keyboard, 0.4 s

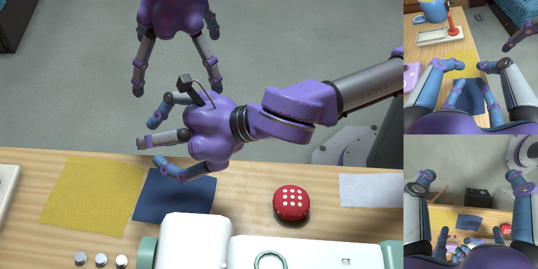R -73 705 713, 0 100 0, 72 0 -70, 195, tips 0 -110 179, 109 0 179, 0 109 179, -109 0 179. L -104 713 512, -80 55 23, -15 -56 81, 45, tips 0 32 179, 32 0 179, 0 -32 179, -32 0 179. Camera 1639, -3 80 59, 100 3 0

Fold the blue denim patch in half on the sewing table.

L> d38 f55 s20 k3 q2 l16
